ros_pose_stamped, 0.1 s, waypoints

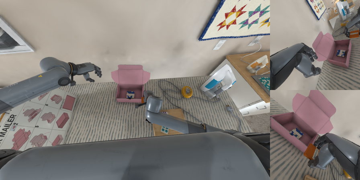R 411 -109 1012, 0 -2 -100, 100 -5 1, 49, tips 17 13 123, 26 79 124, 6 79 125, -15 78 121. L 513 206 1178, 10 -10 -99, -69 71 -14, 32, tips 17 -22 124, 26 -71 124, 6 -71 125, -15 -71 121. Base. Head -5 59. Camera 118 -5 1662, 51 -4 -86, -8 -100 0
right_pose: {position: {x: 0.4111, y: -0.1086, z: 1.0122}, orientation: {x: 0.725, y: 0.689, z: -0.004, w: 0.008}}
right_gripper: {position: 0.0491}
right_thumb: {thumb_x: 0.0168, thumb_y: 0.0133, thumb_z: 0.1235}
right_index: {index_x: 0.0265, index_y: 0.0790, index_z: 0.1244}
right_middle: {middle_x: 0.0056, middle_y: 0.0788, middle_z: 0.1246}
right_ring: {ring_x: -0.0154, ring_y: 0.0780, ring_z: 0.1213}
left_pose: {position: {x: 0.5129, y: 0.2055, z: 1.1781}, orientation: {x: -0.374, y: 0.925, z: -0.067, w: 0.026}}
left_gripper: {position: 0.0318}
left_thumb: {thumb_x: 0.0169, thumb_y: -0.0224, thumb_z: 0.1238}
left_index: {index_x: 0.0257, index_y: -0.0707, index_z: 0.1245}
left_middle: {middle_x: 0.0056, middle_y: -0.0706, middle_z: 0.1248}
left_ring: {ring_x: -0.0148, ring_y: -0.0713, ring_z: 0.1207}
base: {forward: 0.0000, left: 0.0000, turn_left: 0.000}
head: {pan: -0.079, tilt: 1.032}

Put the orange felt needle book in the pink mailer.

right_pose: {position: {x: 0.4528, y: -0.0645, z: 1.0130}, orientation: {x: 0.722, y: 0.692, z: -0.002, w: 0.007}}
right_gripper: {position: 0.0342}
right_thumb: {thumb_x: 0.0178, thumb_y: 0.0294, thumb_z: 0.1217}
right_index: {index_x: 0.0255, index_y: 0.0697, index_z: 0.1233}
right_middle: {middle_x: 0.0056, middle_y: 0.0752, middle_z: 0.1234}
right_ring: {ring_x: -0.0153, ring_y: 0.0760, ring_z: 0.1210}
left_pose: {position: {x: 0.5131, y: 0.2057, z: 1.1780}, orientation: {x: -0.367, y: 0.928, z: -0.066, w: 0.025}}
left_gripper: {position: 0.0316}
left_thumb: {thumb_x: 0.0170, thumb_y: -0.0225, thumb_z: 0.1238}
left_index: {index_x: 0.0260, index_y: -0.0714, index_z: 0.1245}
left_middle: {middle_x: 0.0056, middle_y: -0.0709, middle_z: 0.1239}
left_ring: {ring_x: -0.0149, ring_y: -0.0706, ring_z: 0.1206}
head: {pan: -0.077, tilt: 1.031}
